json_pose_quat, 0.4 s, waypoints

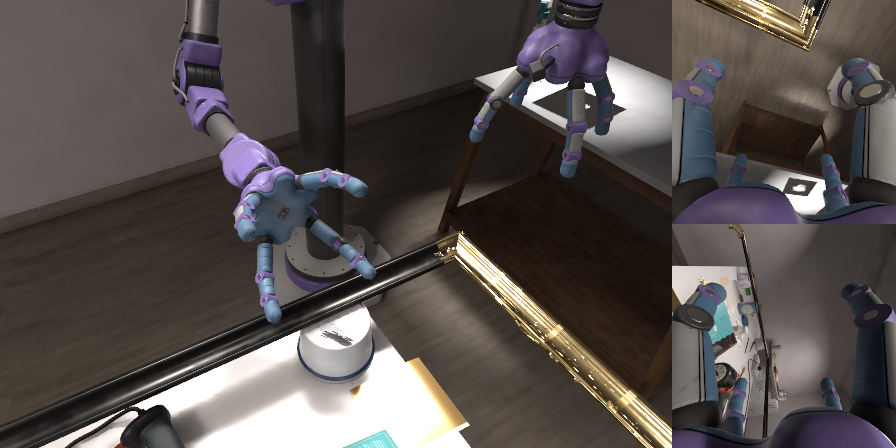R 793 -420 1016, 99 -5 9, -10 -76 64, 195, tips 0 -110 179, 109 0 179, 0 109 179, -109 0 179. L 761 36 1058, 0 0 -100, -41 -91 0, 195, tips 0 110 179, 110 0 179, 0 -110 179, -110 0 179. Camera 1223 -617 1493, -65 36 -67, 48 87 -1
{"right": {"position": [0.793, -0.420, 1.016], "rotation": [0.270, 0.638, 0.217, 0.688], "gripper": 0.195, "thumb": [0.000, -0.110, 0.179], "index": [0.109, 0.000, 0.179], "middle": [0.000, 0.109, 0.179], "ring": [-0.109, 0.000, 0.179]}, "left": {"position": [0.761, 0.036, 1.058], "rotation": [0.000, -0.978, 0.209, 0.000], "gripper": 0.195, "thumb": [0.000, 0.110, 0.179], "index": [0.110, 0.000, 0.179], "middle": [0.000, -0.110, 0.179], "ring": [-0.110, 0.000, 0.179]}}

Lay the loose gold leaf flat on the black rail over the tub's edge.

{"right": {"position": [0.872, -0.354, 0.977], "rotation": [0.172, 0.771, 0.073, 0.608]}}
